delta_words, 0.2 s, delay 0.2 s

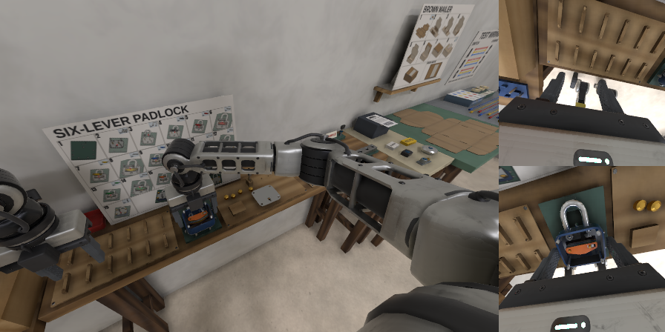R -146 449 320, 0 100 0, 88 0 47, 88. L -345 395 164, 0 100 0, 88 0 48, 61. Base. Camera 487, 0 64 77, 100 0 0

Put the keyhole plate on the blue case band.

R right 2 up 17 away 1 open 3 L right 0 B500500500
